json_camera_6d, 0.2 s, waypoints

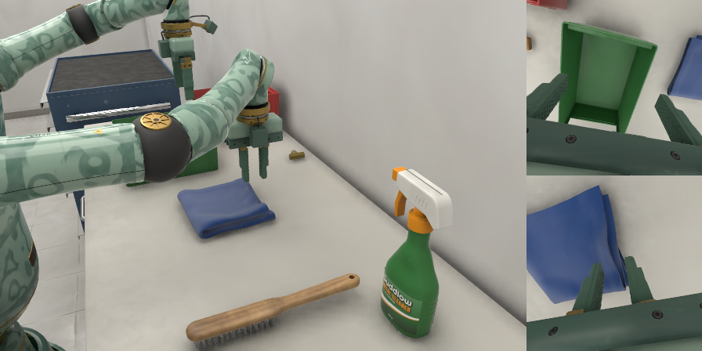R -19 -4 865, 2 89 46, 94 -18 30, 28. L -190 -210 994, 3 89 46, 36 42 -83, 110. Camera 1351, -3 -89 -46
{"right": {"position": [-0.019, -0.004, 0.865], "rotation": [-0.353, -0.418, 0.837, 0.935, -0.181, 0.304], "gripper": 0.028}, "left": {"position": [-0.190, -0.210, 0.994], "rotation": [0.931, -0.189, 0.312, 0.364, 0.418, -0.832], "gripper": 0.110}}

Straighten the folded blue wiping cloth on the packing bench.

{"right": {"position": [-0.031, -0.010, 0.882], "rotation": [-0.353, -0.418, 0.837, 0.935, -0.181, 0.304], "gripper": 0.024}, "left": {"position": [-0.190, -0.210, 0.993], "rotation": [0.931, -0.190, 0.312, 0.364, 0.418, -0.832], "gripper": 0.110}}
